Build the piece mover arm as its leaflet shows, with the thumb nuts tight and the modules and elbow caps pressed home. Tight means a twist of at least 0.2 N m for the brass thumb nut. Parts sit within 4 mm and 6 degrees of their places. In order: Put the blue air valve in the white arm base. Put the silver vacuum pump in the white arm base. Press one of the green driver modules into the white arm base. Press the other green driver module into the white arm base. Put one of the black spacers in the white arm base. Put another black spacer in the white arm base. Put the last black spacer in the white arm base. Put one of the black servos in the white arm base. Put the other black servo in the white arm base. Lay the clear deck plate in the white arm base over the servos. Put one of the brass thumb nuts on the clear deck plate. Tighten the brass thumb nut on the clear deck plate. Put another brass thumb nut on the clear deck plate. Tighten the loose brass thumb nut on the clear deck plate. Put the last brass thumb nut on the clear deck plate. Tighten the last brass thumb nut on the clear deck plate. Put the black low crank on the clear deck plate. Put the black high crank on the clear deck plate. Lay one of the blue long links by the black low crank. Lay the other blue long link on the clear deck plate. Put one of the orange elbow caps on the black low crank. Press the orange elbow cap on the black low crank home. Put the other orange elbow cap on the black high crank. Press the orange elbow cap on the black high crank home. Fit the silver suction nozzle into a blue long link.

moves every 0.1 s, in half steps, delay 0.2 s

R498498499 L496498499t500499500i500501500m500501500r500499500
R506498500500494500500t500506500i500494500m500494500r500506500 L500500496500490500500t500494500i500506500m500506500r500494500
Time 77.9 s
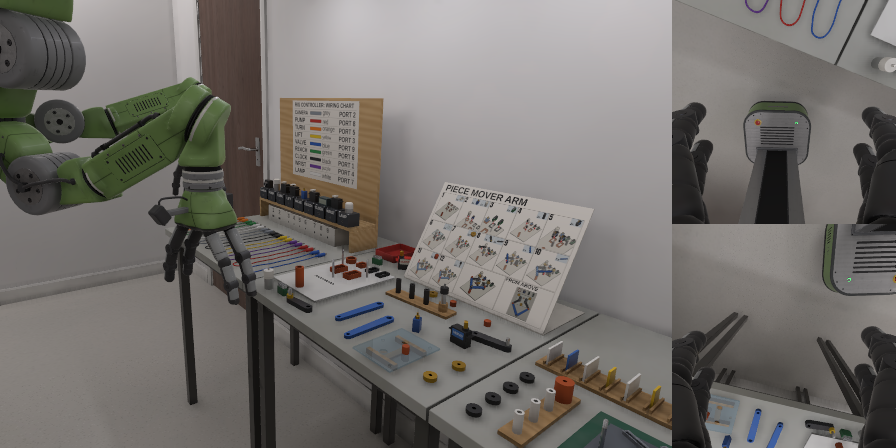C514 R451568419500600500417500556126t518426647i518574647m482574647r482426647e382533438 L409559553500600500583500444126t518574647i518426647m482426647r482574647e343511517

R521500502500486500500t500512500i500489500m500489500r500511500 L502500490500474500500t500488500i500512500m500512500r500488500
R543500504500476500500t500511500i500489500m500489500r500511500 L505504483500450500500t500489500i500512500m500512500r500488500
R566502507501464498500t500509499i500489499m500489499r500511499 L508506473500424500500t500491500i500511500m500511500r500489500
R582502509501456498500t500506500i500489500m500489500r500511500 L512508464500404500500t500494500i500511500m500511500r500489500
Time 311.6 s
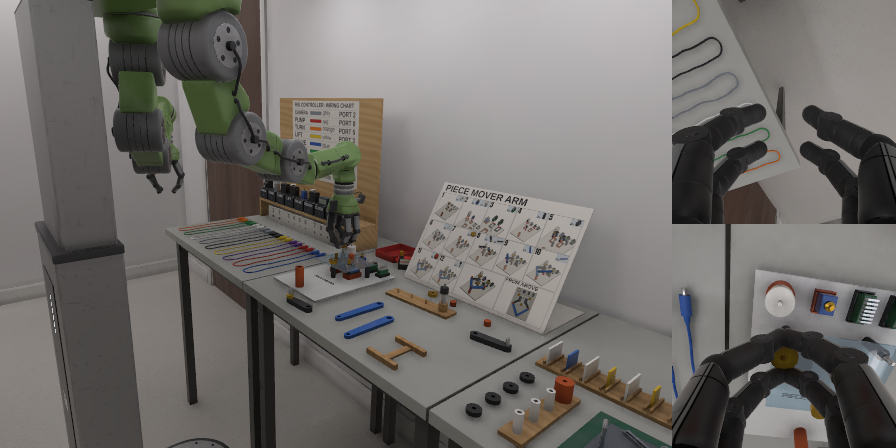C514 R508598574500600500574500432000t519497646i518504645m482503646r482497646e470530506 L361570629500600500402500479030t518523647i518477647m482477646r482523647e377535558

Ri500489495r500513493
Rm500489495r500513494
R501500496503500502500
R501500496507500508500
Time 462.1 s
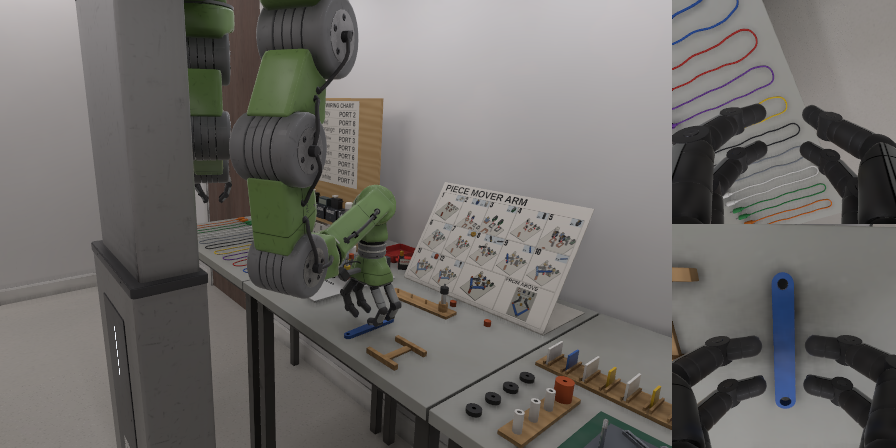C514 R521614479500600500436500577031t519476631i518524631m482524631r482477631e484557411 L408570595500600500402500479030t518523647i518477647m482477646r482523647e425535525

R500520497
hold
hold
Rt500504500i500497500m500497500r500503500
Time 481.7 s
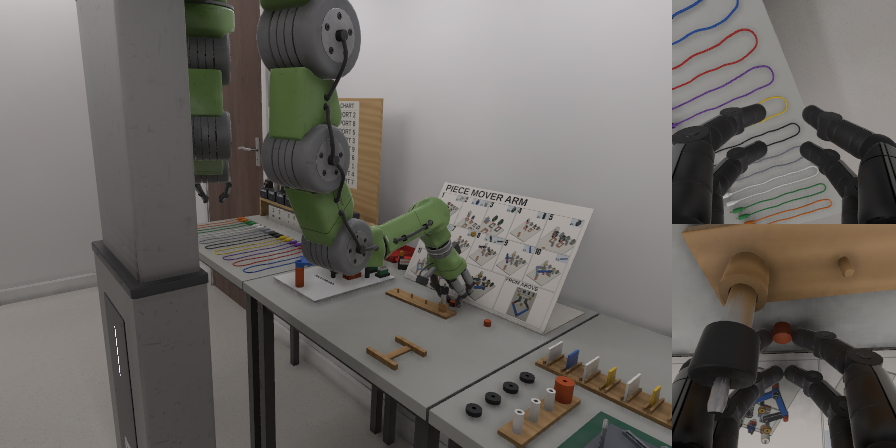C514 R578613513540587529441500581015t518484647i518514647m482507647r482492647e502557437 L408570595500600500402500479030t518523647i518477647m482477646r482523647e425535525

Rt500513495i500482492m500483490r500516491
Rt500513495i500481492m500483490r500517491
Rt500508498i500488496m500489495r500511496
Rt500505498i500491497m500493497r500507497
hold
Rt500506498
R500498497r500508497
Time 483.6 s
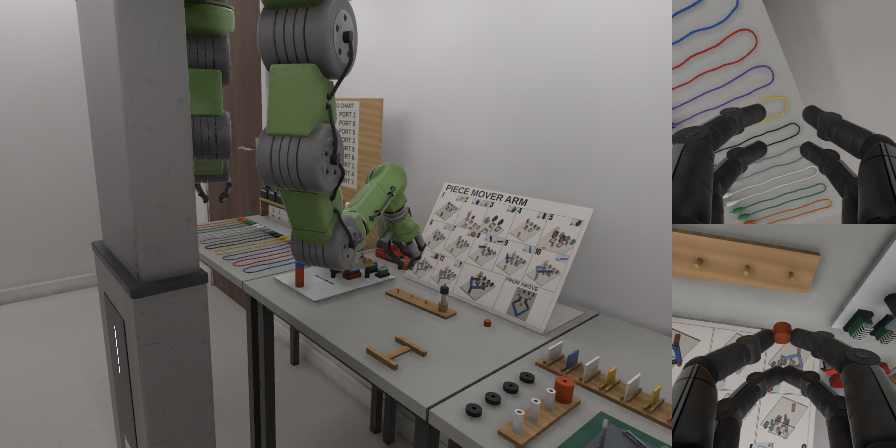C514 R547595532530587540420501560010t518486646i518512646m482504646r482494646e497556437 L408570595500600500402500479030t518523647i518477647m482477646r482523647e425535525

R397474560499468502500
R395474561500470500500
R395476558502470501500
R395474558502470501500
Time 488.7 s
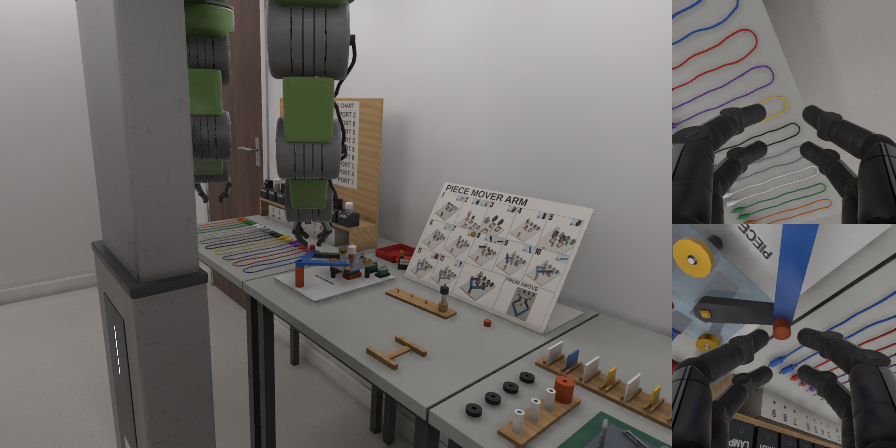C514 R486594569501595532400500504023t518480646i518519647m482519646r482481646e488542472 L408570595500600500402500479030t518523647i518477647m482477646r482523647e425535525

R502494501467500500500t500502500i500497499m500498500r500502500
R501494498480500500500t500504500i500494499m500495500r500504500
Rt500504500i500495500
Rt500504500i500496500m500495500r500504500
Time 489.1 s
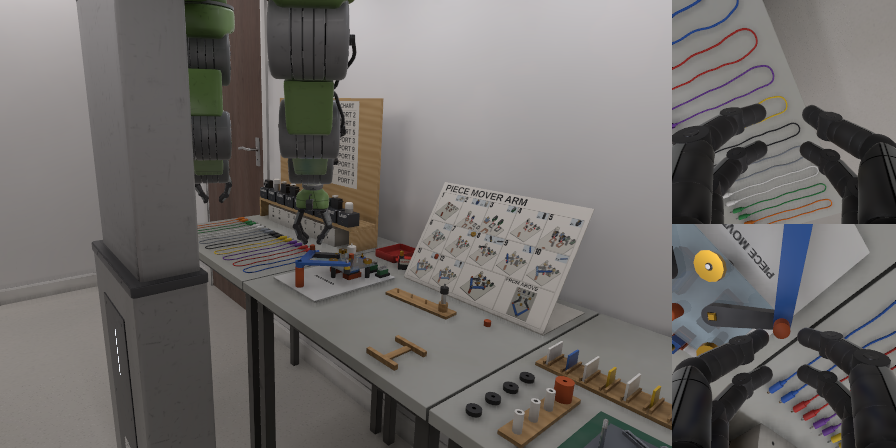C514 R486594569500600504400500504022t518481646i518519647m482519646r482481646e488526489 L408570596500600500402500479030t518523647i518477647m482477646r482523647e425535525

R499498494t500504500i500496500m500495500r500504500
Rt500504500i500495500m500495500r500504500
Rt500504500m500495500r500504500
Rt500504500i500496500m500495500r500504500
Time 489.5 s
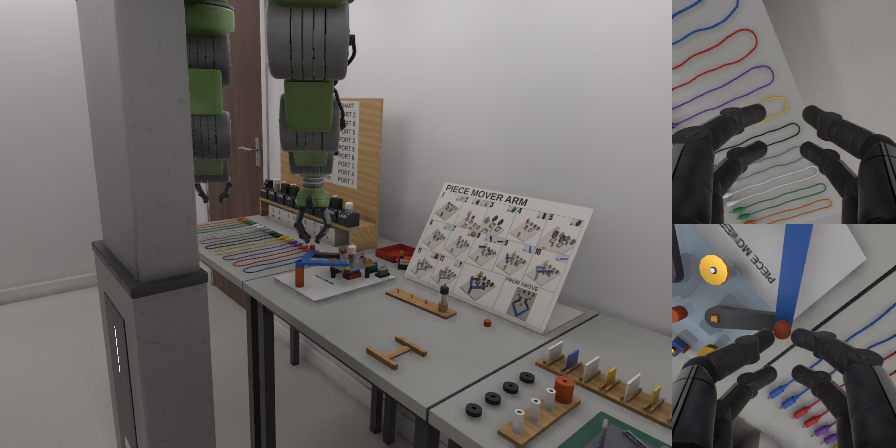C514 R486593569500600500400500504012t518486646i518514646m482514647r482486646e488524492 L408570595500600500402500479030t518523647i518477647m482477646r482523647e425535525

Rt500504500i500495500m500495500r500504500
Rt500504500i500495500m500495500r500504500
Rt500504500i500495500m500496500r500504500
Rt500504500i500497500r500504500
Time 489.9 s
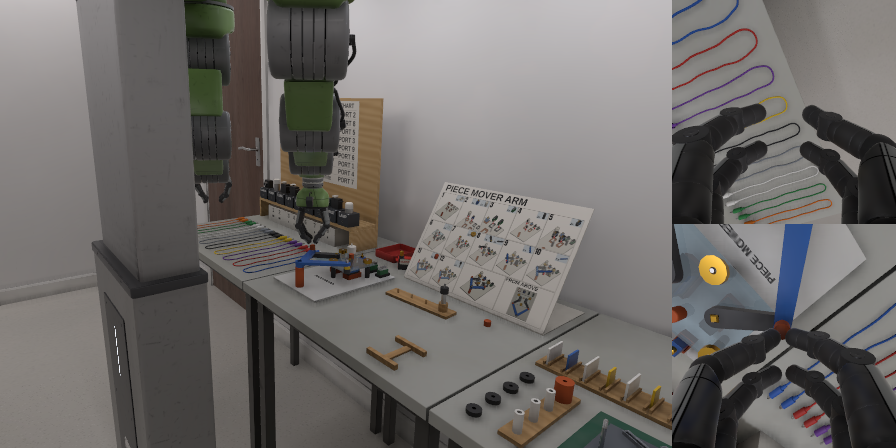C514 R486593569500600500400500504002t518491646i518509646m482508647r482490646e488524492 L408570596500600500402500479030t518523647i518477647m482477646r482523647e425535525

R500500497t500504498i500494497m500494497r500505498
R500504497t500506498i500491496m500490496r500508497
R500510497t500504498i500493497m500493497r500506497
R501510496r500506498
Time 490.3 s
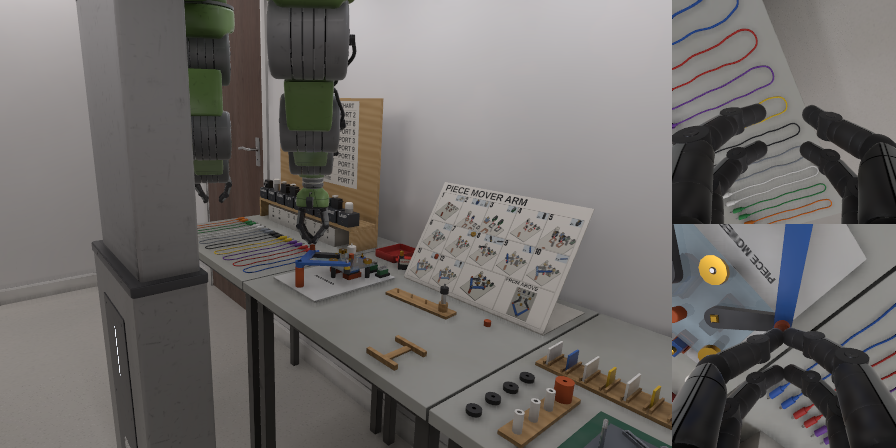C514 R486594569500600500400500504000t518493647i518506647m482506647r482493647e488524492 L408570595500600500402500479030t518523647i518477647m482477646r482523647e425535525

R501512496t500506497i500490496m500490496r500509496
R501516496
R502520494
hold
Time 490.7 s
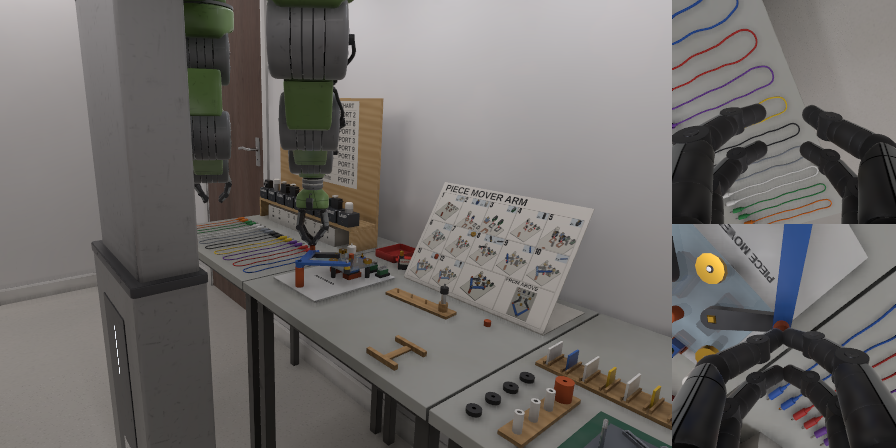C514 R485594569500600500400500504000t518494646i518506647m482505647r482493647e488523492 L408570595500600500402500479030t518523647i518477647m482477646r482523647e425535525

hold
hold
R502506494500500500500
R502498494t500506498
R502496494t500501499i500496498m500496497r500504498
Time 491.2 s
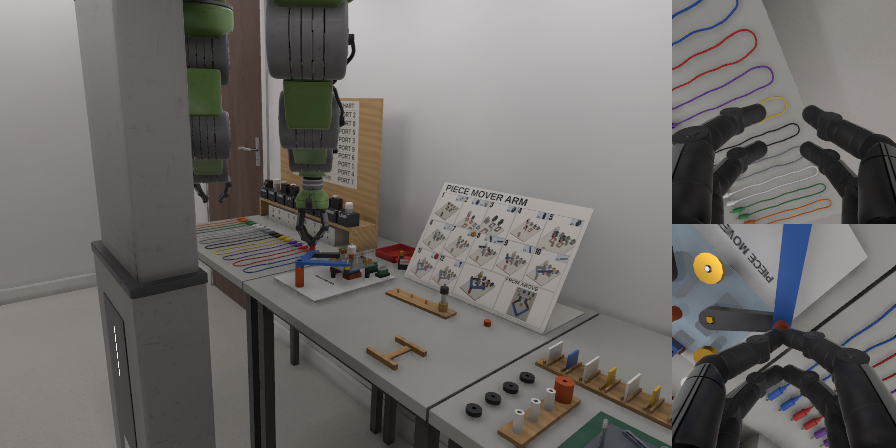C514 R485595569500600500400500504000t519494646i518506646m482505647r482493647e488523493 L408570595500600500402500479030t518523647i518477647m482477646r482523647e425535525

Rt500493500i500506499m500507499r500495499
Rt500487500i500513500m500514500r500489500
Ri500513500m500514500r500488500
hold
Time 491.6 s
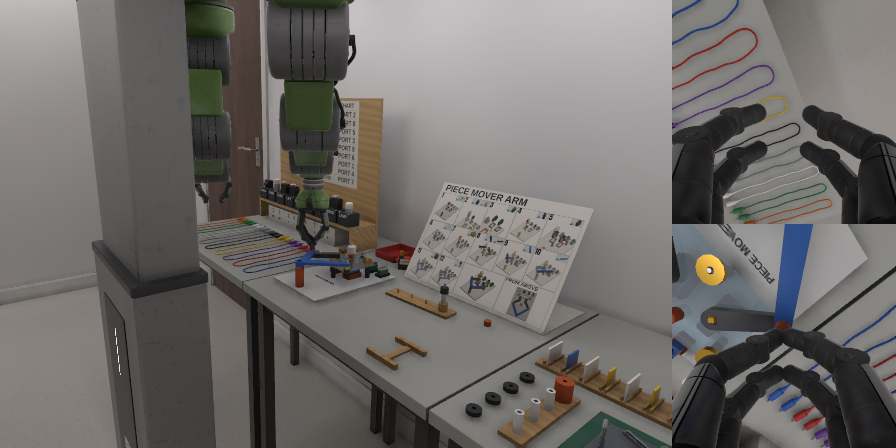C514 R486594569500600500400500504000t518492646i518507646m482506646r482492646e488524492 L408570596500600500402500479030t518523647i518477647m482477646r482523647e425535525

hold
hold
R500498497503500500500
R501500496513500500500
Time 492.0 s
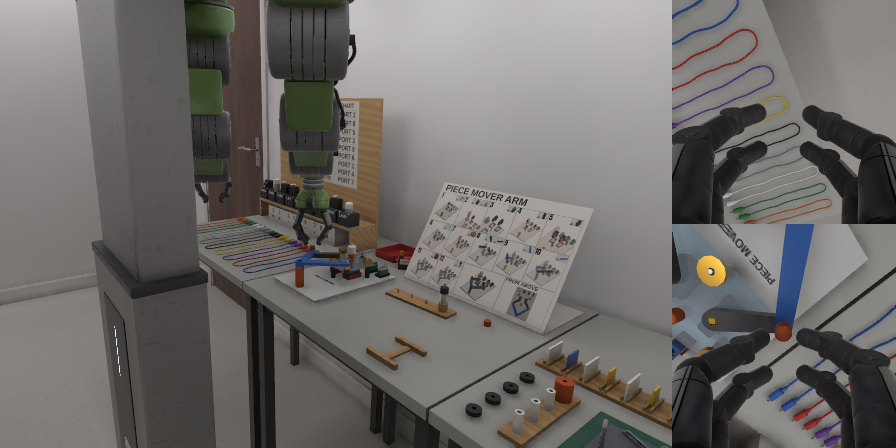C514 R486594569500600500400500504022t518481646i518519646m482519646r482481646e488524492 L408570595500600500402500479030t518523647i518477647m482477646r482523647e425535525

R500502493526500499500
R498502489534500498500
R498502489540500498500
R499504492541500499500
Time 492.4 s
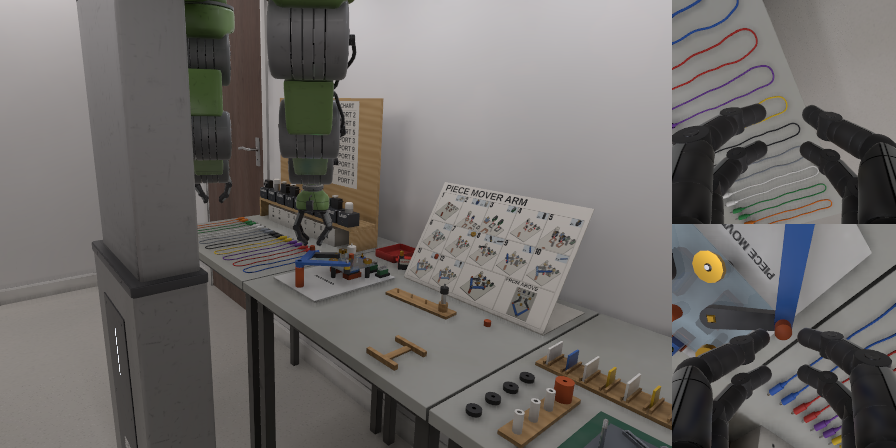C514 R486595569500600509400500504022t518481646i518519646m482520646r482480646e488530486 L408570596500600500402500479030t518523647i518477647m482477646r482523647e425535525

R499504492541500499500
R499504494540500498500
R498504493534500498500
R499502494521500499500
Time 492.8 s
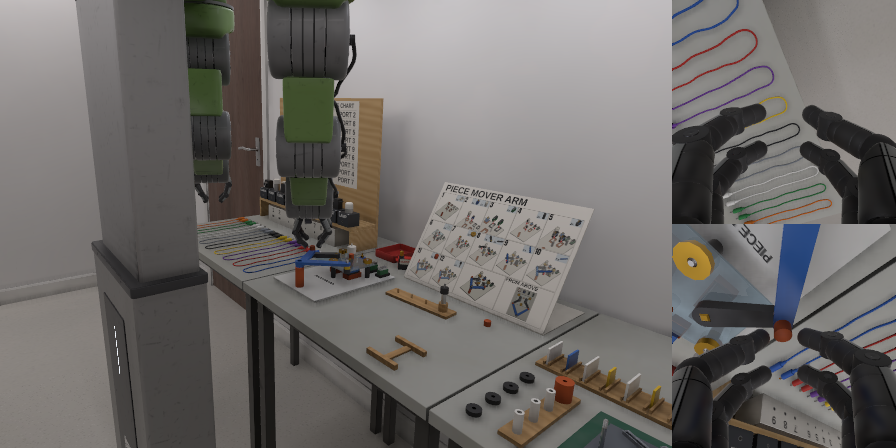C514 R486595568501593536400500504023t518481646i518520646m482520646r482480646e488544469 L408570595500600500402500479030t518523647i518477647m482477646r482523647e425535525

hold
hold
R498498499t500502500i500498500m500498500r500502500
Rt500504500i500495500m500496500r500504500
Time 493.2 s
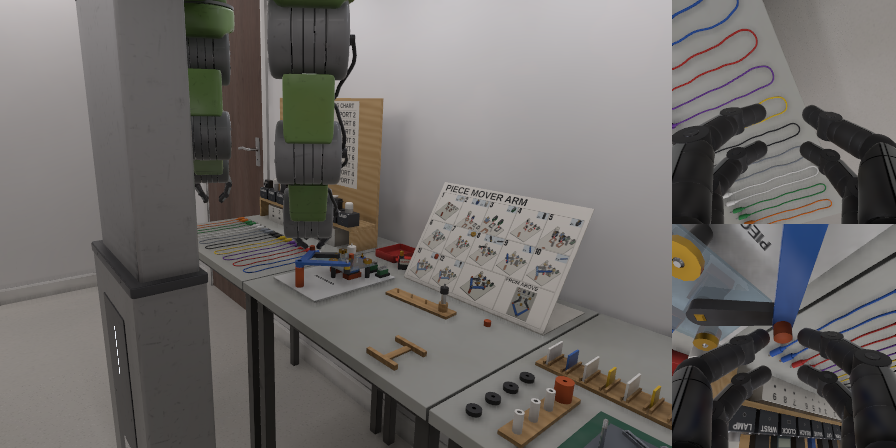C514 R486595568502587550400500504023t518481646i518520646m482520646r482480646e488549460 L408570595500600500402500479030t518523647i518477647m482477646r482523647e425535525

Rt500504500m500496500r500504500
Rt500504500i500495500m500496500r500504500
Rt500505500i500495500m500496500r500504500
Rt500499500i500495500m500496500r500504500
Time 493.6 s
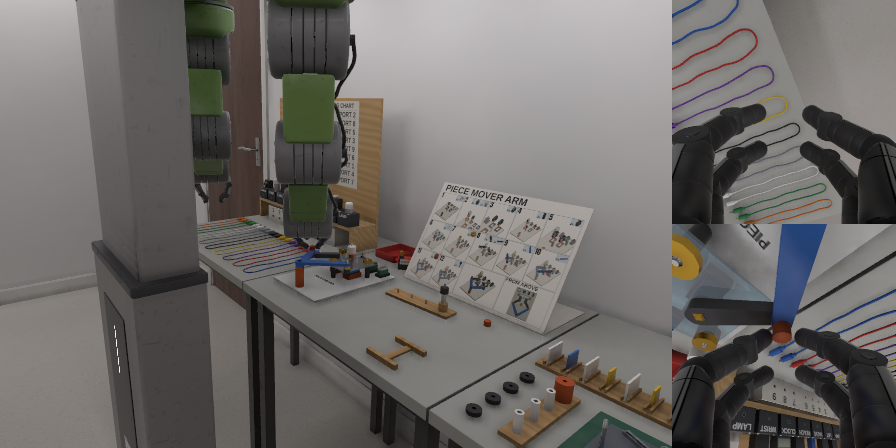C514 R485595568502587550400500504016t518484646i518516646m482517646r482483646e488549460 L408570596500600500402500479030t518523647i518477647m482477646r482523647e425535525

Ri500500499m500496500r500504500
Ri500500499m500495500r500504500
Ri500501500r500504500
Rm500495500r500505500
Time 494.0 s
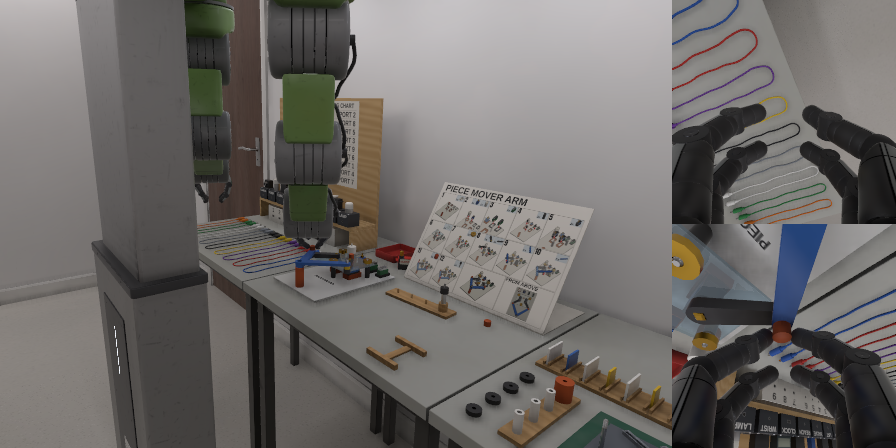C514 R485595568502587550400500504014t518484647i518513647m482513646r482487646e488549460 L408570595500600500402500479030t518523647i518477647m482477646r482523647e425535525

Rm500495500r500505500
Rm500495500r500505500
Rt500504499i500495498m500496498r500504498
Rt500509497i500487495m500489494r500511494
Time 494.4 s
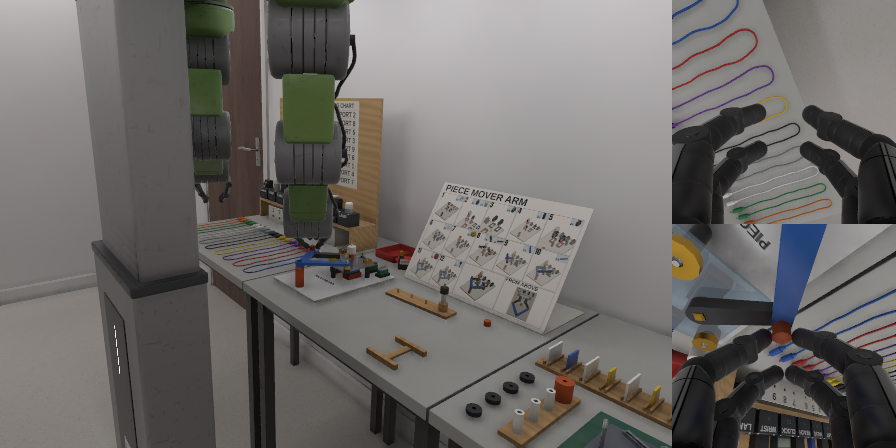C514 R486595568502587550400500504015t518483647i518514647m482507647r482492647e488549460 L408570595500600500402500479030t518523647i518477647m482477646r482523647e425535525

Rt500514494i500480491m500482490r500518490
Rt500512495i500483493m500484492r500516492
hold
Ri500484493m500484492r500516492
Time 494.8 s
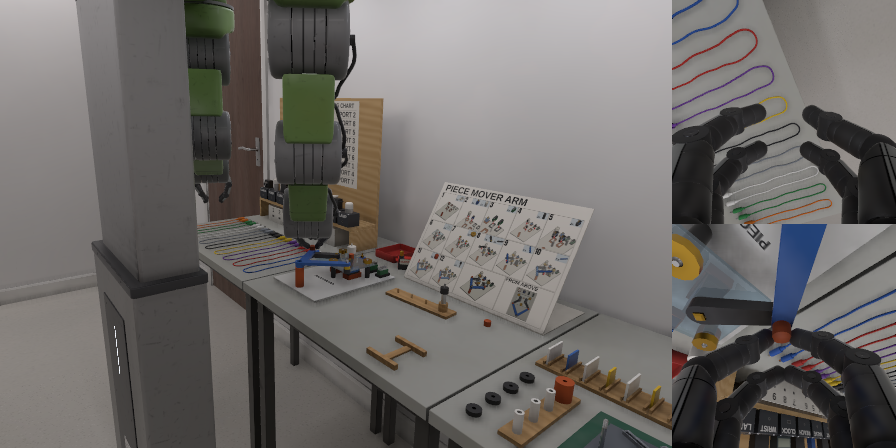C514 R485595568502587550400500504010t518486646i518512646m482505646r482494646e488549460 L408570595500600500402500479030t518523647i518477647m482477646r482523647e425535525

Ri500483493
Rt500512495
Ri500483492m500483491r500517491
Rt500513495i500482492
R500496497m500482491r500518491
R500494497
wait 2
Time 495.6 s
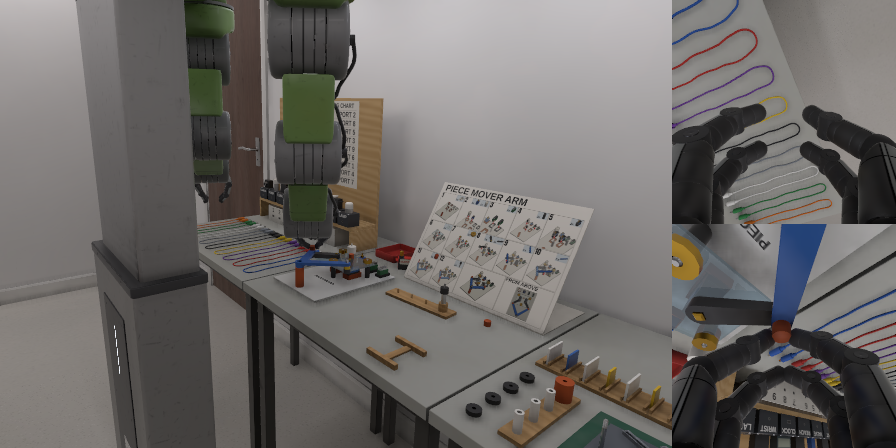C514 R485595568502587550400500504009t518486646i518511646m482505646r482495646e488549460 L408570595500600500402500479030t518523647i518477647m482477646r482523647e425535525

hold
R500500497
R500502497t500510496i500486494m500487493r500513493
Rt500503499i500495498m500495498r500505498
Rt500499500i500501500m500501500r500499500
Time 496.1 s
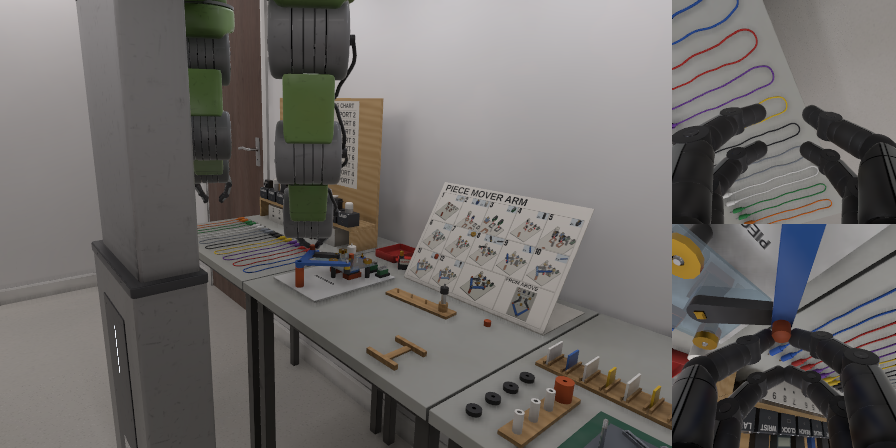C514 R486595568502587550400500504009t518486646i518511646m482505646r482495646e488549460 L408570595500600500402500479030t518523647i518477647m482477646r482523647e425535525

Rt500499500i500501500m500501500r500499500
Rt500498500i500502500m500502500r500498500
Rt500498500i500502500m500502500r500498500
Rt500494500i500505500m500507500r500493500
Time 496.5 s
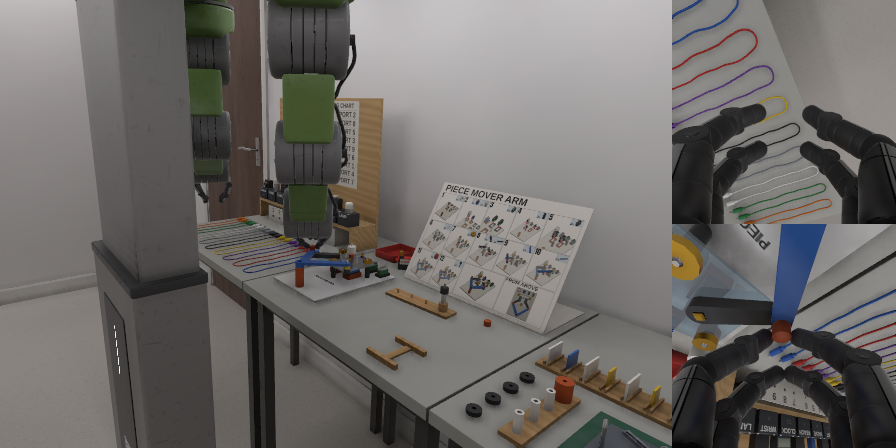C514 R486595568502587550400500504014t518483647i518514646m482508646r482492646e488549460 L408570595500600500402500479030t518523647i518477647m482477646r482523647e425535525

Rt500495500i500505500m500511500r500490500
Rt500498500r500490500
Rt500501500
Rt500502500
hold
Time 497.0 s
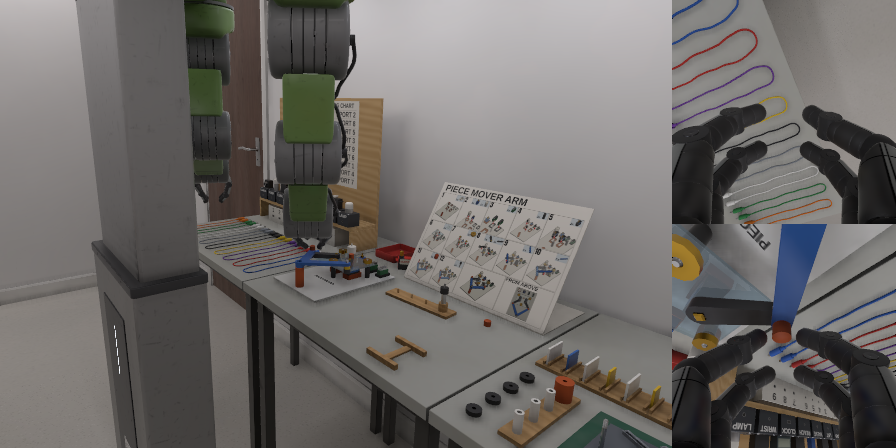C514 R486596568502587550400500504023t518479647i518519646m482517646r482483646e488549460 L408570595500600500402500479030t518523647i518477647m482477646r482523647e425535525

Rm500501500
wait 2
R501480496
R505462494500502500500t500498500i500503500m500502500r500498500
R523448480497506500500
R546450462492512501500i500502500
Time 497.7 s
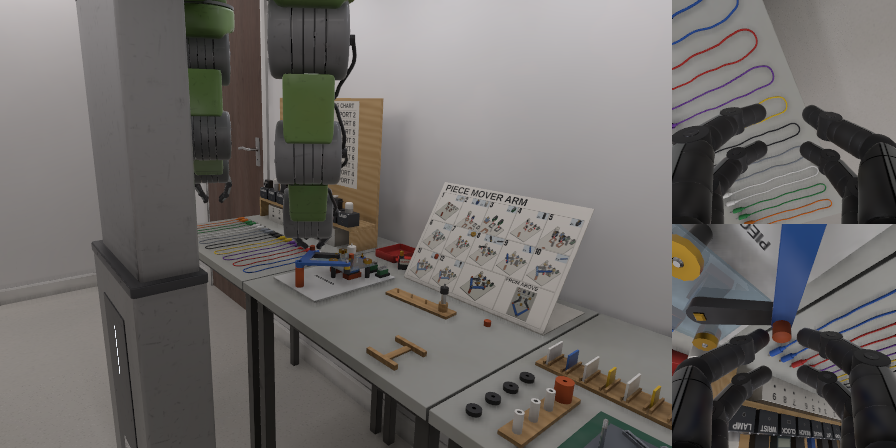C514 R486594568502587550400500504022t518481647i518519646m482519646r482481646e488549460 L408570595500600500402500479030t518523647i518477647m482477646r482523647e425535525

R572470445489518502500
R589492432488522503500
R598508424486524502500
R600508425486524502500
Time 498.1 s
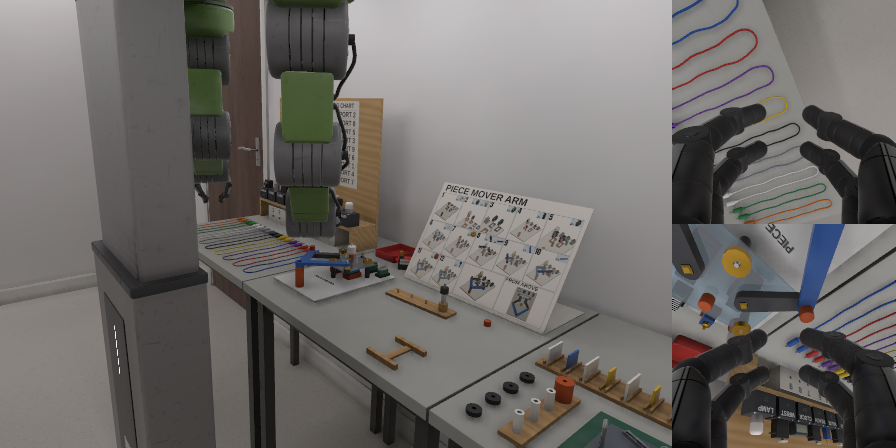C514 R494585562505589546401500512026t518479647i518521646m482521646r482479646e491549458 L408570595500600500402500479030t518523647i518477647m482477646r482523647e425535525

R598510424485524503500
R600508425485524503500
R600508425485526503500
R601510424485526503500
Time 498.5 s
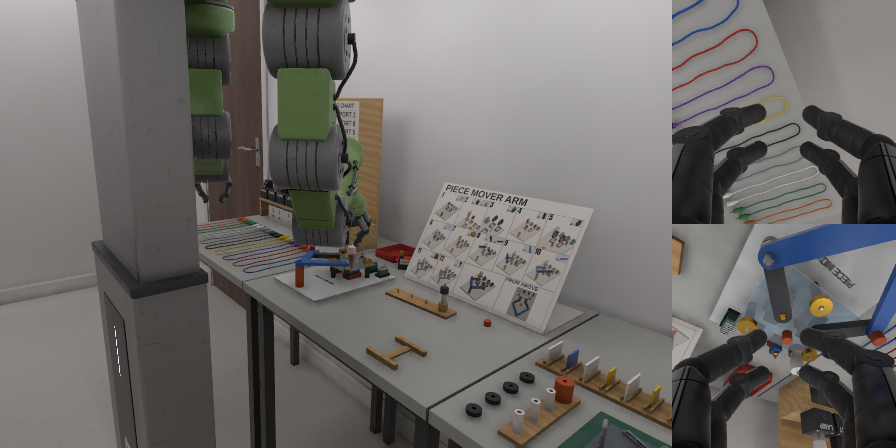C514 R514587547510593537404499528027t518479647i518521646m482521646r482479646e495551451 L408570595500600500402500479030t518523647i518477647m482477646r482523647e425535525

R599510422486524505500
R599510422486524505500
R600508425485526506500
R601510424485526506500
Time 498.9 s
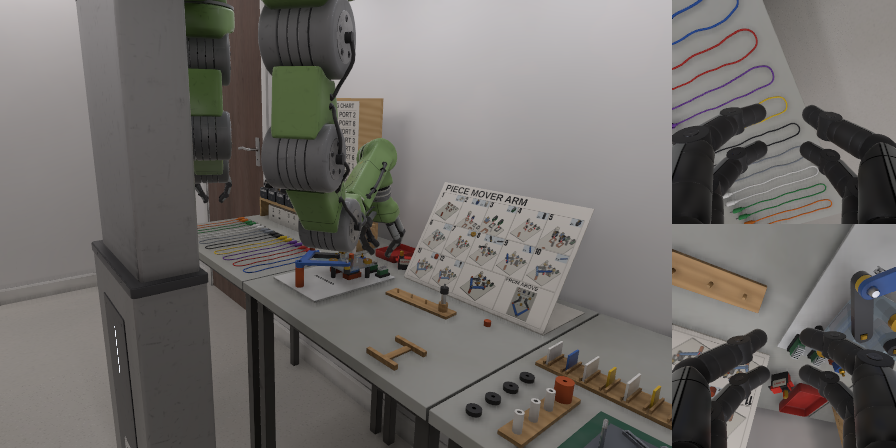C514 R535589531512596526410499544027t518479647i518521646m482521646r482479646e500551446 L408570595500600500402500479030t518523647i518477647m482477646r482523647e425535525

R601508424487524507500
R601510424487524507500
R601510424488524509500
R598508424490524507500
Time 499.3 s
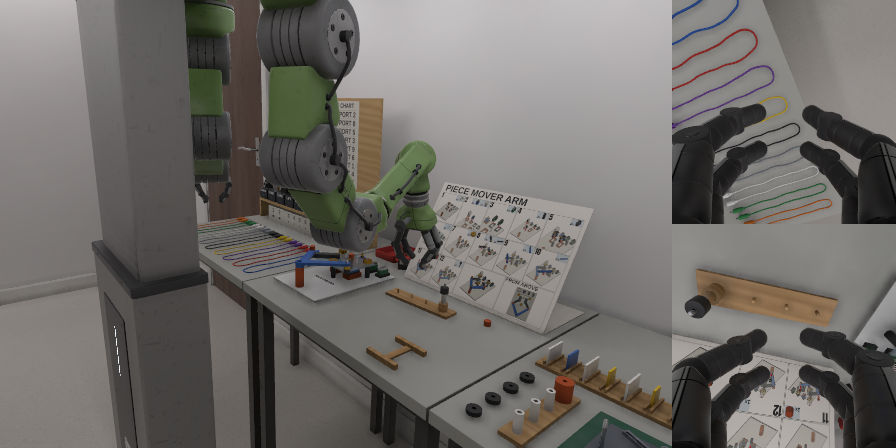C514 R555591516510598515419499558027t518479647i518521646m482521646r482479646e506550445 L408570595500600500402500479030t518523647i518477647m482477646r482523647e425535525

R598508424490526507500
R597510426488524509500
R587518433491522508500
R575528441492518507500
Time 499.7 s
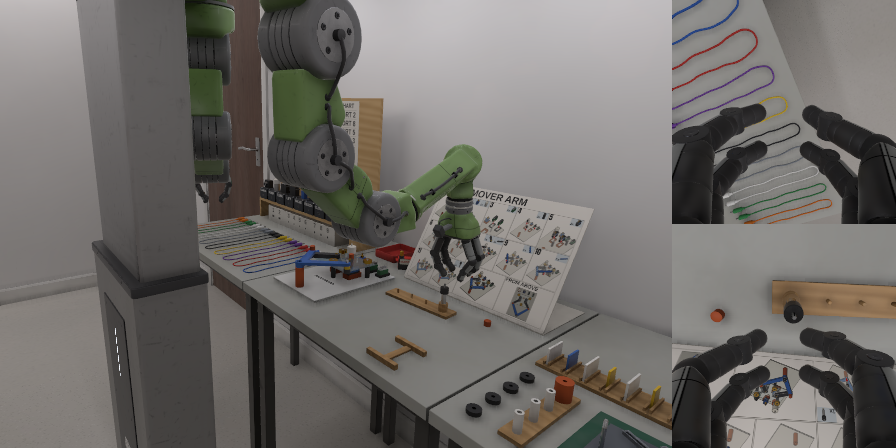C514 R576593501506600506430499572027t518479647i518521646m482521646r482479646e516547446 L408570595500600500402500479030t518523647i518477647m482477646r482523647e425535525

R552542459495512504500
R528552476497508500500
R510552490
R502544497
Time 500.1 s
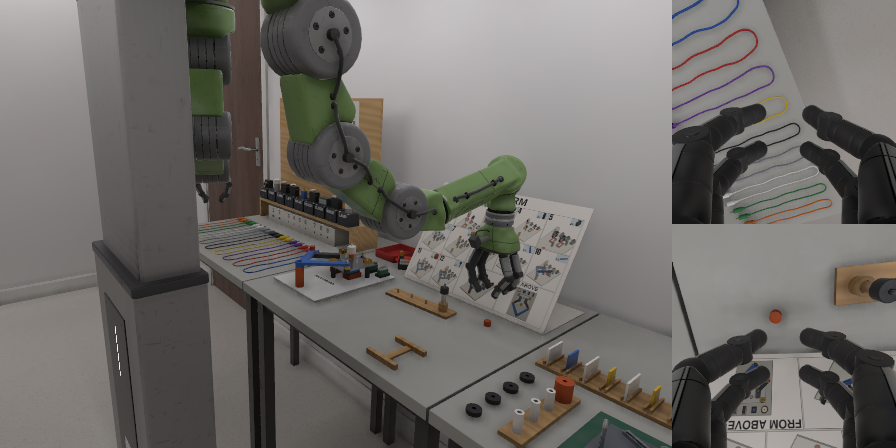C514 R591599489500600501440499580027t518479647i518521646m482521646r482479646e527543447 L408570595500600500402500479030t518523647i518477647m482477646r482523647e425535525

R498526499
hold
hold
hold
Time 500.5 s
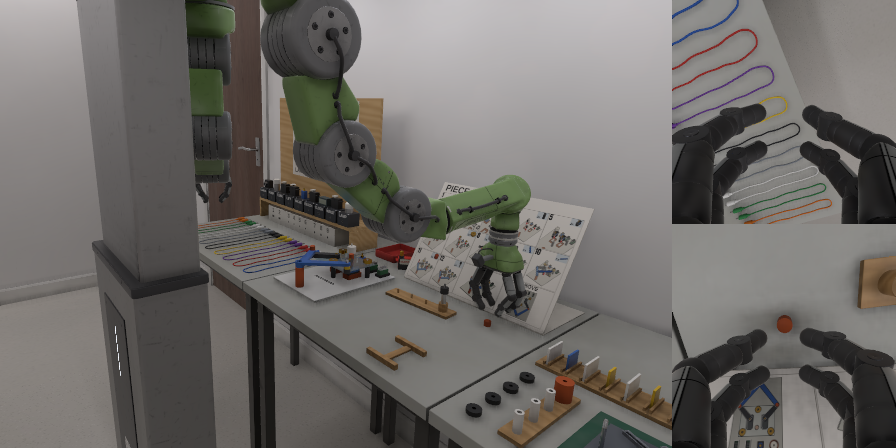C514 R593608488500600500442500581027t518479647i518521646m482521646r482479646e528545447 L408570595500600500402500479030t518523647i518477647m482477646r482523647e425535525

R497512500
R494526501
R496532499
R498530499
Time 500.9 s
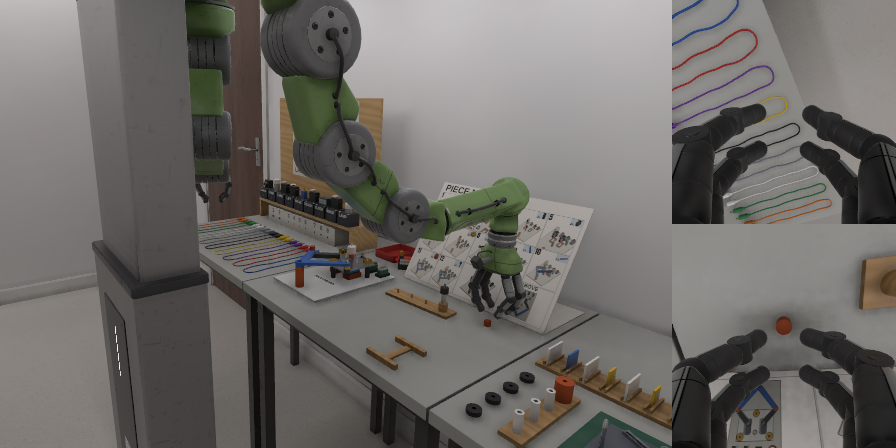C514 R592610488500600500442500581027t518479647i518521646m482521646r482479646e527545447 L408570595500600500402500479030t518523647i518477647m482477646r482523647e425535525

R500518497
hold
R500498497500500500500
hold
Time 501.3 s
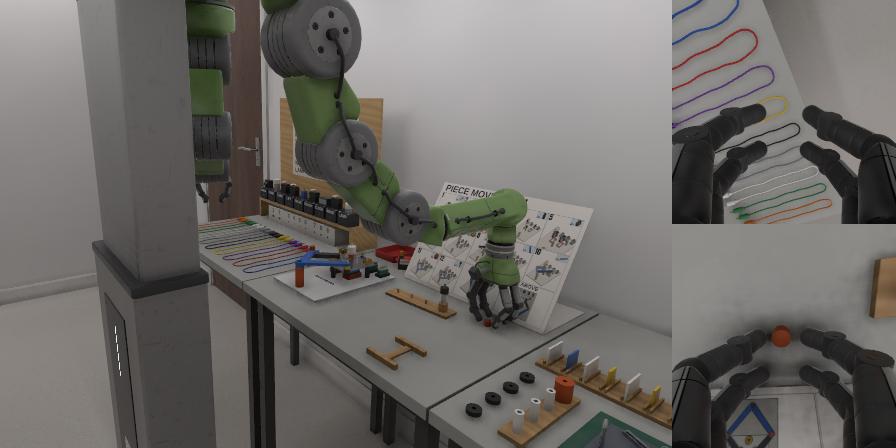C514 R592615488500600500441500581027t518479647i518521646m482521646r482479646e527546447 L408570595500600500402500479030t518523647i518477647m482477646r482523647e425535525

hold
Rt500503500i500498500m500498500r500502500
Rt500505500i500495500m500496500r500504500
Rt500505500
Rt500505500i500495500m500496500r500504500
Rt500505500i500495500m500496500r500504500
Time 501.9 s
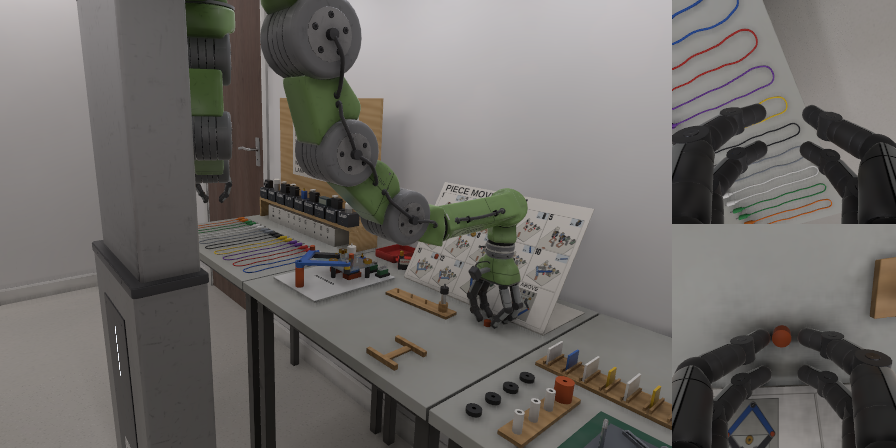C514 R592615488500600500441500581021t518482647i518519646m482519646r482481646e527546447 L408570595500600500402500479030t518523647i518477647m482477646r482523647e425535525

Rt500505500i500495500m500496500r500504500
Rt500501500i500499500m500496500r500504500
Rm500496501r500504501
Rt500499499i500500499m500496500r500504500
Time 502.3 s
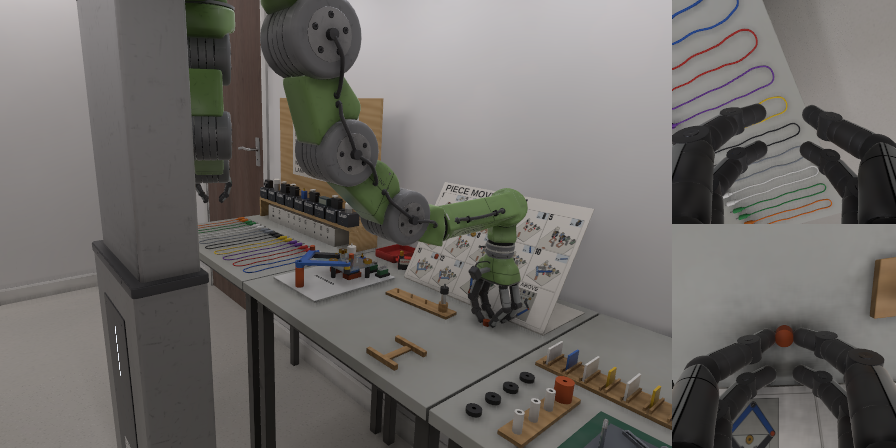C514 R592615488500600500441500581013t518486647i518515647m482515646r482485646e527546447 L408570595500600500402500479030t518523647i518477647m482477646r482523647e425535525

Rm500495500r500505500
Rm500494500r500505500
Rm500495500r500505500
Rm500495500r500505500
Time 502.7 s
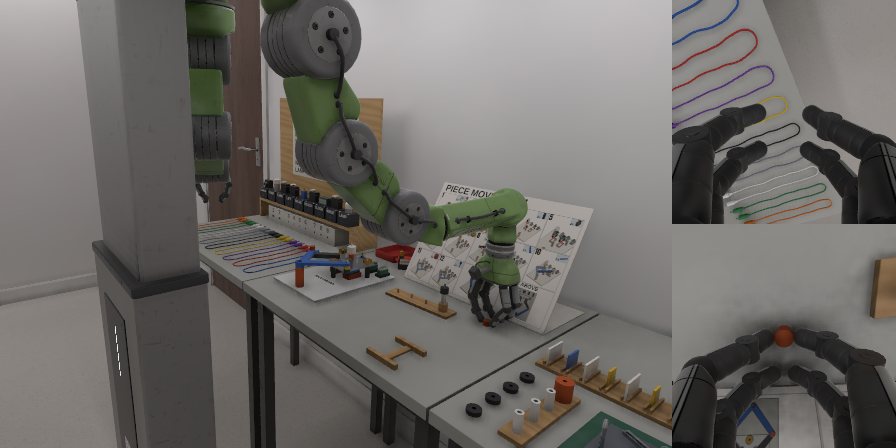C514 R592615488500600500441500581015t518485646i518516646m482510647r482490647e527546447 L408570595500600500402500479030t518523647i518477647m482477646r482523647e425535525

Rt500503499i500495499m500495498r500505498
Rt500509497i500487496m500488494r500512494
Rt500514495i500480492m500481490r500518490
Rm500481490r500518490
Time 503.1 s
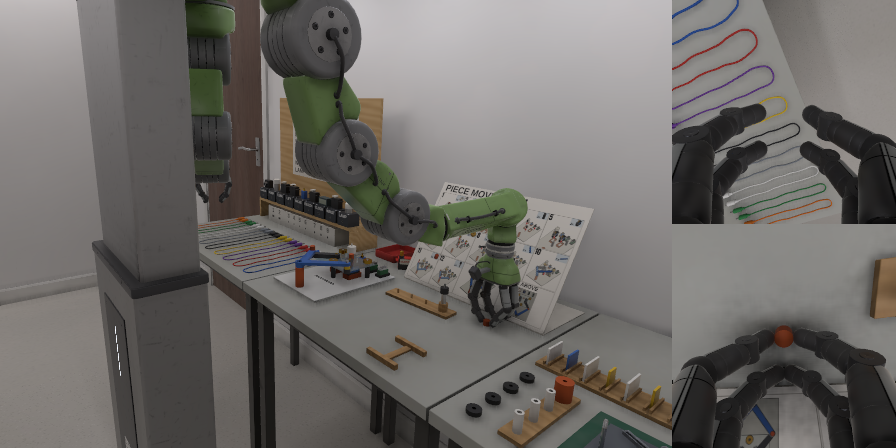C514 R592615488500600500441500581013t518486646i518515646m482506647r482493647e527546447 L408570595500600500402500479030t518523647i518477647m482477646r482523647e425535525

Rt500513494i500481491r500518490
Rt500513494
hold
Ri500481492
R498496499
R498482499
R498464499
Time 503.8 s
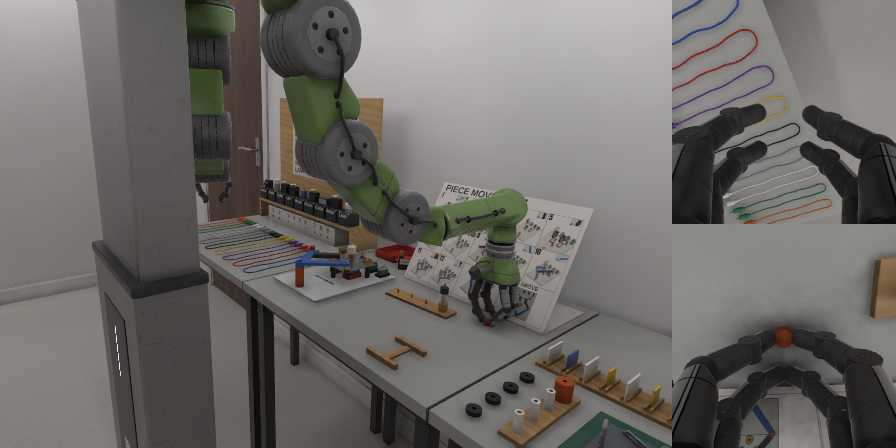C514 R592615488500600500441500581010t518487646i518513646m482505646r482495646e527546447 L408570595500600500402500479030t518523647i518477647m482477646r482523647e425535525

R498440499
R494422501500498500500
R476418512500494500500
R455428526499490502500
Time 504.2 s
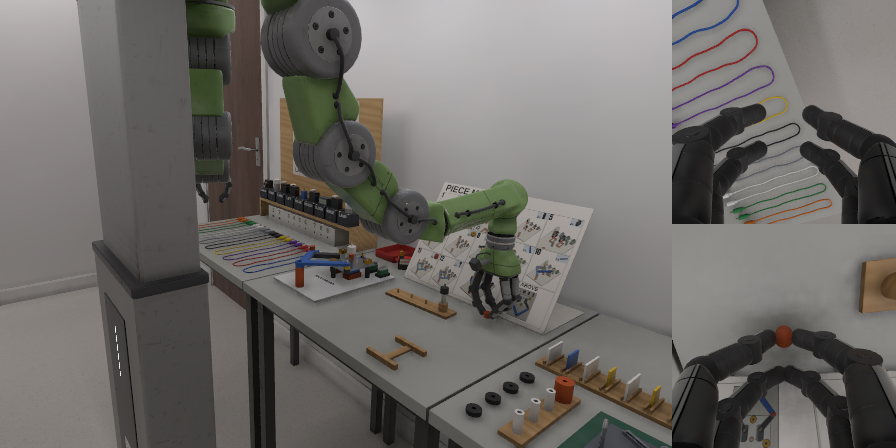C514 R592608488500600500441500581010t518487646i518514646m482505646r482495646e527545446 L408570595500600500402500479030t518523647i518477647m482477646r482523647e425535525

R427448543499486502500
R408468555499482502500
R395480561500480503500
R394480563500480503500
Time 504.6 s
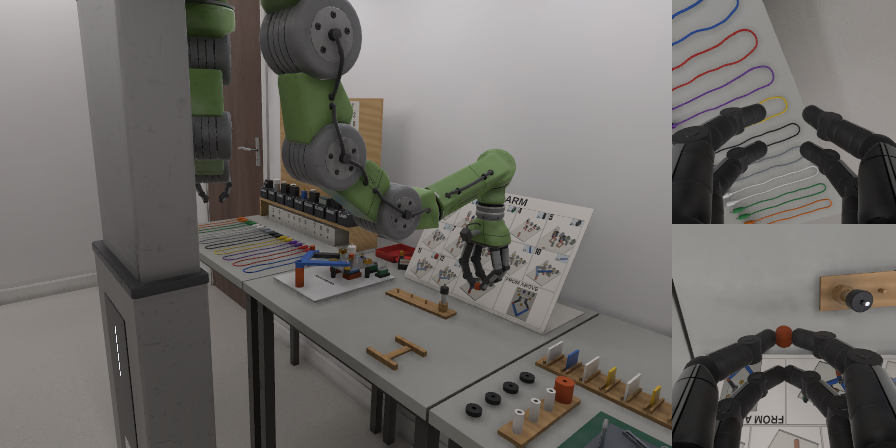C514 R584594493501600500437501577010t518487646i518514646m482505646r482495646e523544447 L408570595500600500402500479030t518523647i518477647m482477646r482523647e425535525

R393480562500480503500
R394482563500478503500
R394482563500478503500
R395482561500478500500
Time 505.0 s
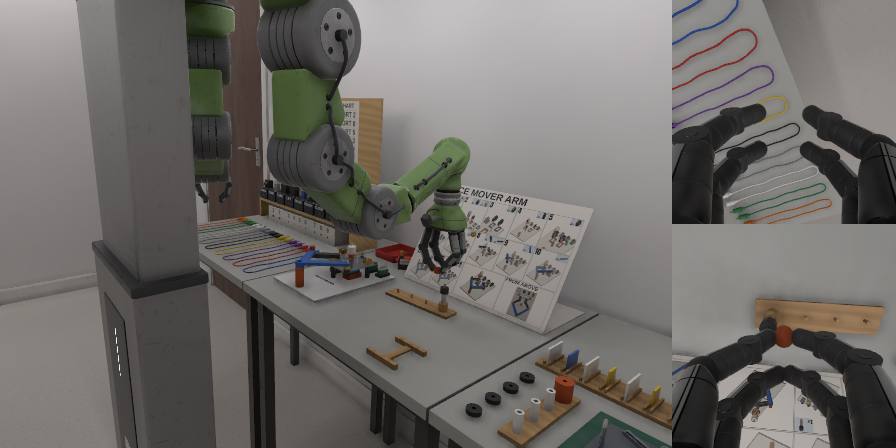C514 R563590506501600500426500568010t518487646i518514646m482505646r482495646e513545449 L408570595500600500402500479030t518523647i518477647m482477646r482523647e425535525

R394482560500480500500
R395480561502480501500
R397480560500480503500
R398482558500480503500
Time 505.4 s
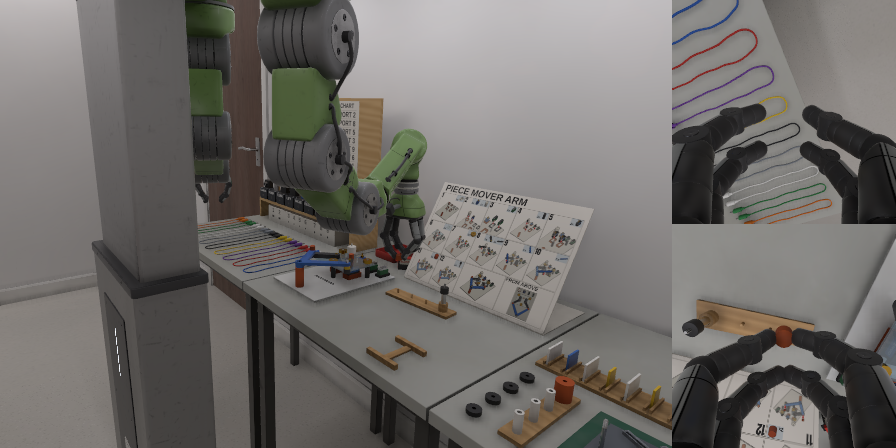C514 R541586519501600499417501556010t518487646i518514646m482505646r482495646e506544453 L408570595500600500402500479030t518523647i518477647m482477646r482523647e425535525

R406490554502482501500
R419498547502484501500
R443518532502488501500
R467534517502492501500
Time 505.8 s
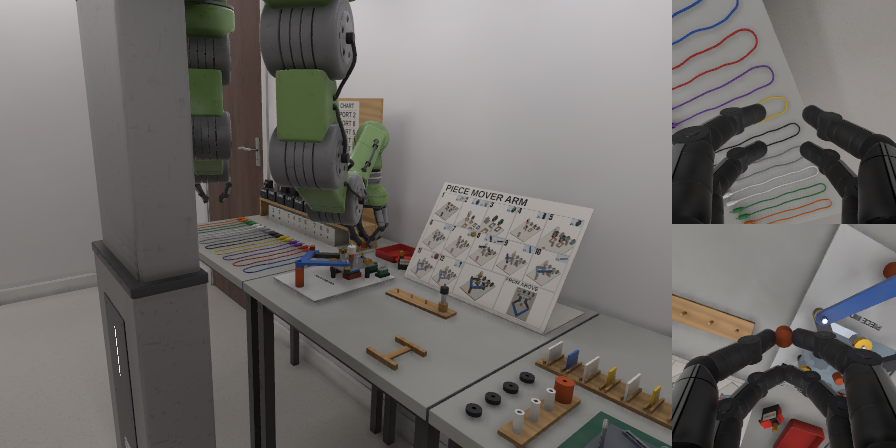C514 R520583532501600499410501544010t518487646i518514646m482505646r482495646e500542460 L408570595500600500402500479030t518523647i518477647m482477646r482523647e425535525

R486542505
R496538499
R500522497502500501500
hold
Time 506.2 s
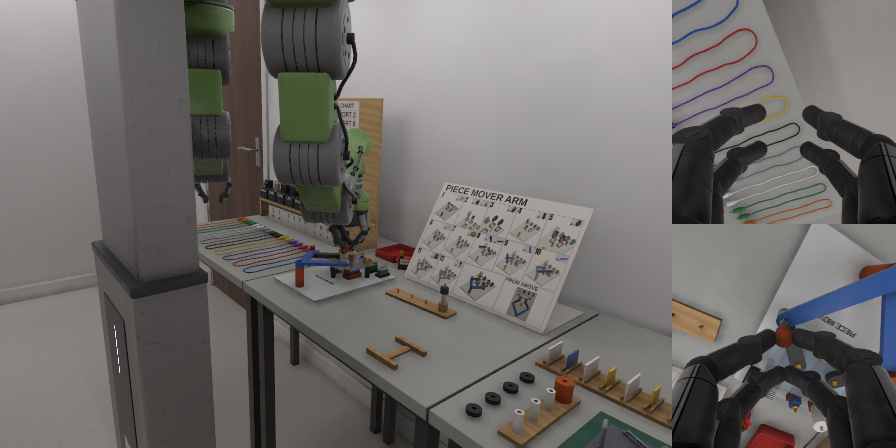C514 R512589537500600499408501538010t518487646i518514646m482505646r482495646e498544463 L408570596500600500402500479030t518523647i518477647m482477646r482523647e425535525

hold
R500504497
R500510497
R501510496
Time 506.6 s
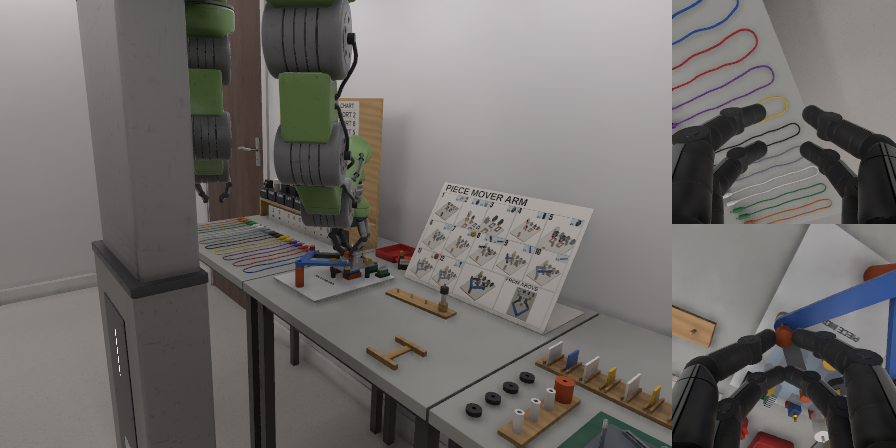C514 R512592537500600500407500538010t518487646i518514646m482505646r482495646e498545462 L408570595500600500402500479030t518523647i518477647m482477646r482523647e425535525

R500508497
R500508497
R500508497
R500506497
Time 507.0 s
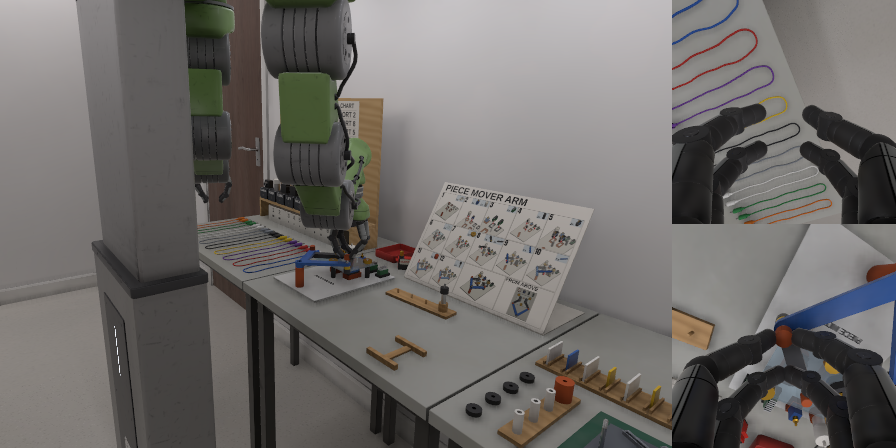C514 R512594537500600500408500538010t518487646i518514646m482505646r482495646e498545462 L408570595500600500402500479030t518523647i518477647m482477646r482523647e425535525

hold
hold
Rt500510496i500485494m500486493r500514493
Rt500503499i500495498m500495498r500505498
